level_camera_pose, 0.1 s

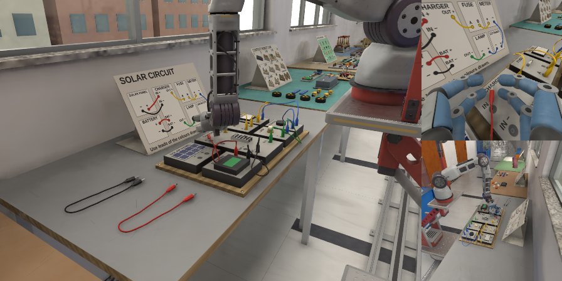R -8 355 1036, -17 44 88, 98 0 19, 22, tips 18 -20 131, 18 18 128, -18 18 146, -18 -18 147. Base. Camera 451, 0 37 93, 100 1 0
R498589509483544588598500519022t500500500i500500500m500500500r500500500 B500500500

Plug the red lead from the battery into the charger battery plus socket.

R498590509484544589598500518022t500499500i500499500
